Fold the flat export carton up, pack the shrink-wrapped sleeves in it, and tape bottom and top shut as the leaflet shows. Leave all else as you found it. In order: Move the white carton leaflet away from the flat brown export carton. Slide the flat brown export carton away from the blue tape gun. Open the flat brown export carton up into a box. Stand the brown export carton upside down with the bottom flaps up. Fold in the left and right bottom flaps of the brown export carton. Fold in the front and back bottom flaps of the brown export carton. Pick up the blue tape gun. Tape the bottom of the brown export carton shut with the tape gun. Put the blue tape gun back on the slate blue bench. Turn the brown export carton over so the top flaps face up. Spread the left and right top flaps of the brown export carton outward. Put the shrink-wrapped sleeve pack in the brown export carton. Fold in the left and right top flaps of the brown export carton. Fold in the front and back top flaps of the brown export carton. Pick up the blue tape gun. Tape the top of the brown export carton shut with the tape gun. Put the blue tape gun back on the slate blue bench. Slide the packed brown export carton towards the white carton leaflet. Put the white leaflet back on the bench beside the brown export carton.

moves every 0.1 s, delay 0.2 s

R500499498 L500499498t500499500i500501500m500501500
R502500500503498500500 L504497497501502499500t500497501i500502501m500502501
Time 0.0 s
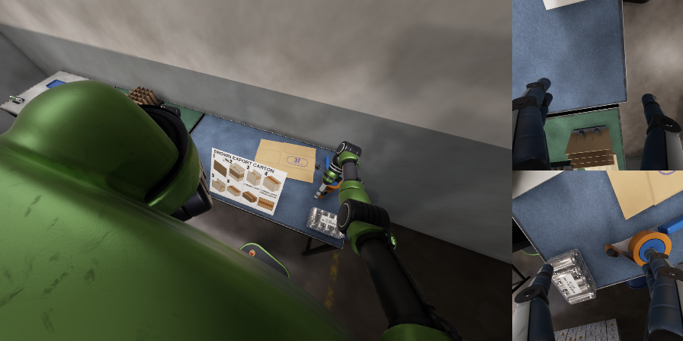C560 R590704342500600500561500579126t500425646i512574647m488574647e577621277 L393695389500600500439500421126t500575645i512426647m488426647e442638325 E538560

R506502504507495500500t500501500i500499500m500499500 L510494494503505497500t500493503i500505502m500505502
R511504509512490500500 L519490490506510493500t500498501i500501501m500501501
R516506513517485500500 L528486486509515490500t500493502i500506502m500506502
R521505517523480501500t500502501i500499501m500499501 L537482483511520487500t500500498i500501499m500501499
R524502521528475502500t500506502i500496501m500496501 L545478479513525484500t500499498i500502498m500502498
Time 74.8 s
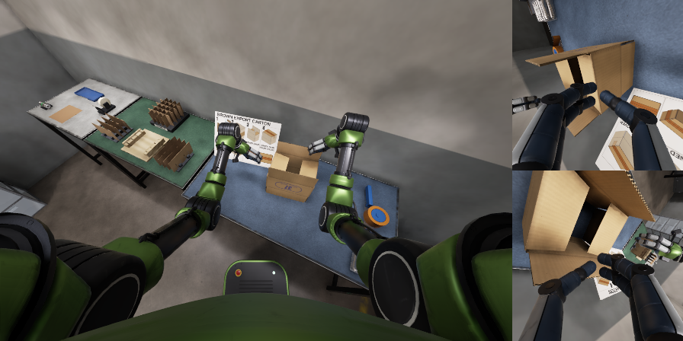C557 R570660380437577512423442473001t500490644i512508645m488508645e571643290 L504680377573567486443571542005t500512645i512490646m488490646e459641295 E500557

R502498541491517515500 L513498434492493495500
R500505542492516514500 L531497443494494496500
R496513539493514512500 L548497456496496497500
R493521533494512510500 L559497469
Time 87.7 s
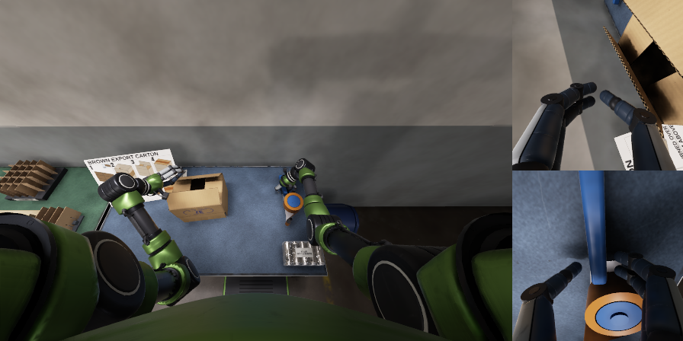C557 R546732362500600500598500520048t500467645i512532647m488532647e560648284 L421658347558537573463591482005t500512646i512490646m488490646e444657248 E500557

Rt500505500i500495500m500494500
Rt500505500i500495500m500494500
Rt500505500i500495500m500494500
Rt500505500i500495500m500494500
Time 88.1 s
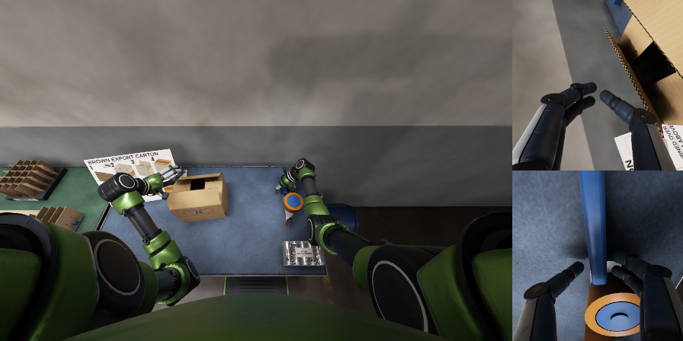C557 R546732362500600500598500520038t500472645i512528647m488527647e560648284 L421658347558537573463591482005t500512646i512490646m488490646e444657248 E500557

Rt500505500i500495500m500494500
Rt500505500i500495500m500494500
Rt500505500i500495500m500494500
Rt500505500i500495500m500499499
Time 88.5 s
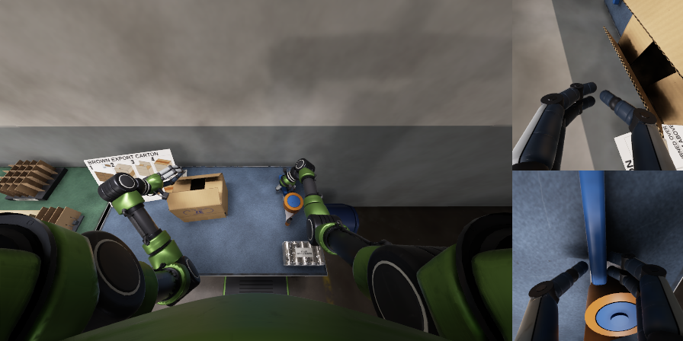C557 R546732362500600500598500520024t500479645i512521647m488519647e560648284 L421658347558537573463591482005t500512646i512490646m488490646e444657248 E500557

Rt500505500i500495500
Rt500504499i500497499m500494499
Rt500512495i500490496m500487496
Rt500520490i500483493m500481493
Rt500522489i500482492m500480492
Ri500482492m500480492
hold
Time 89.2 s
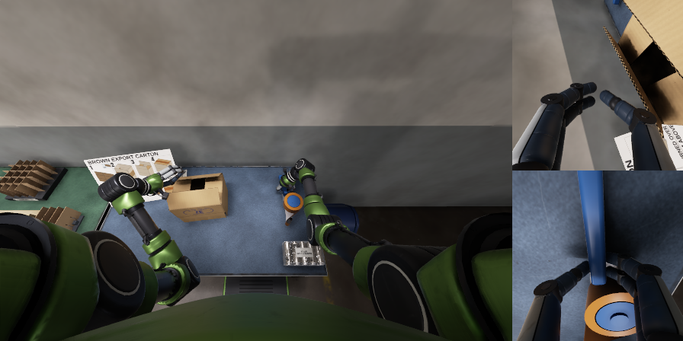C557 R546732362500600500598500520016t500484645i512517646m488517647e560648284 L421658347558537573463591482005t500512646i512490646m488490646e444657248 E500557

Ri500482493
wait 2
R502498499501501502500
R504497499502503504500
R509495497504506506500
R514492495505508508500
R523488493507510511500
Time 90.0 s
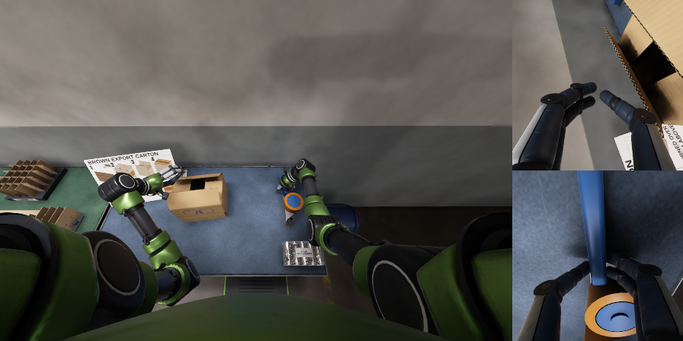C557 R546732362498600501598501520016t500484645i512517646m488517647e561649283 L421658347558537573463591482005t500512646i512490646m488490646e444657248 E500557

R529484491510511514500
R534480487513513517500
R535477484516513519500
R534475480518513519500
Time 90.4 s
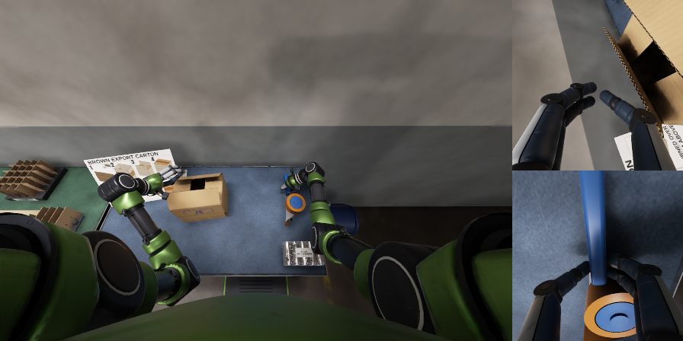C557 R552729360488599508599511510016t500484645i512517646m488516647e564652275 L421658347558537573463591482005t500512646i512490646m488490646e444657248 E500557

R532475478520512519500
R529475476521511519500
R527476475523510518500
R525478473524508517500
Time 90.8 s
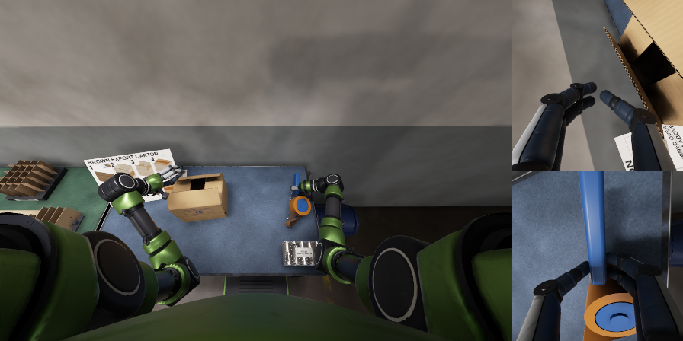C557 R562721356470591529595531500016t500484645i512517646m488516647e566656261 L421658347558537573463591482005t500512646i512490646m488490646e443657248 E500557

R523479472525507515500
R517474476521505512500
R512466482516503509500
R506459490510502505500
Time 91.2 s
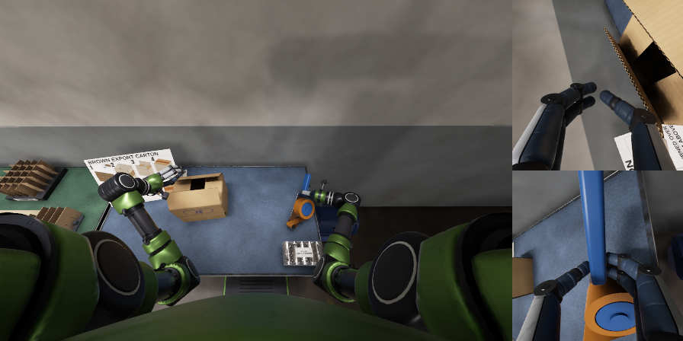C557 R570713348458573554587549501016t500484645i512517646m488516647e563657250 L421658348558537573463591482005t500512646i512490646m488490646e444657249 E500557

R502456496m500478491
R500459497
R500465498
R500477498
